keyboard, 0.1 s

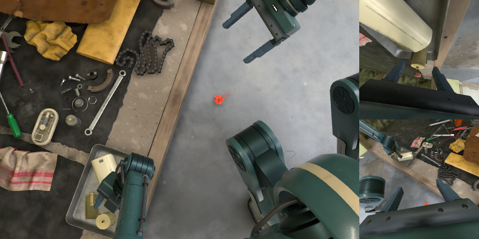R 132 670 317, -67 65 -35, -46 0 89, 85. L -188 876 -78, -44 72 -54, 78 2 -62, 70. Camera 1148, 0 98 20, 100 0 0

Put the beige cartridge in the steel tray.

L> d7 r17 w9 z24
